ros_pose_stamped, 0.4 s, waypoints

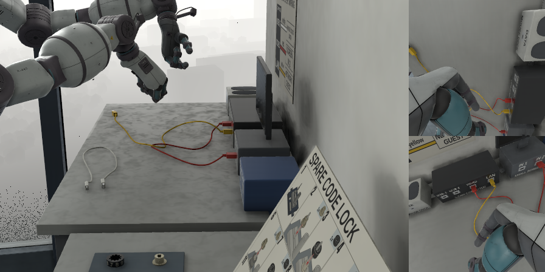R 689 203 132, -11 71 -70, 75 -40 -52, 11, tips 21 36 153, 23 81 155, 8 54 93. L 800 338 214, 41 -90 -18, 31 -5 95, 13, tips 21 -35 153, 23 -81 155, 8 -55 93. Base. Camera 809 -1551 556, 2 95 -31, 100 -3 -1
right_pose: {position: {x: 0.6890, y: 0.2031, z: 0.1321}, orientation: {x: -0.830, y: -0.401, z: -0.114, w: 0.371}}
right_gripper: {position: 0.0113}
right_thumb: {thumb_x: 0.0208, thumb_y: 0.0358, thumb_z: 0.1528}
right_index: {index_x: 0.0232, index_y: 0.0810, index_z: 0.1549}
right_middle: {middle_x: 0.0083, middle_y: 0.0540, middle_z: 0.0928}
left_pose: {position: {x: 0.7997, y: 0.3384, z: 0.2139}, orientation: {x: 0.722, y: 0.260, z: 0.051, w: 0.639}}
left_gripper: {position: 0.0127}
left_thumb: {thumb_x: 0.0214, thumb_y: -0.0349, thumb_z: 0.1534}
left_index: {index_x: 0.0230, index_y: -0.0811, index_z: 0.1547}
left_middle: {middle_x: 0.0081, middle_y: -0.0548, middle_z: 0.0931}
base: {forward: 0.0000, left: 0.0000, turn_left: 0.000}

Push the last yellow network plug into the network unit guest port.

right_pose: {position: {x: 0.6429, y: 0.2574, z: 0.1270}, orientation: {x: -0.725, y: -0.585, z: -0.166, w: 0.324}}
right_gripper: {position: 0.0118}
right_thumb: {thumb_x: 0.0209, thumb_y: 0.0356, thumb_z: 0.1529}
right_index: {index_x: 0.0231, index_y: 0.0811, index_z: 0.1550}
right_middle: {middle_x: 0.0081, middle_y: 0.0541, middle_z: 0.0928}
left_pose: {position: {x: 0.7998, y: 0.3384, z: 0.2146}, orientation: {x: 0.722, y: 0.259, z: 0.051, w: 0.639}}
left_gripper: {position: 0.0126}
left_thumb: {thumb_x: 0.0212, thumb_y: -0.0342, thumb_z: 0.1536}
left_index: {index_x: 0.0233, index_y: -0.0816, index_z: 0.1548}
left_middle: {middle_x: 0.0080, middle_y: -0.0548, middle_z: 0.0929}
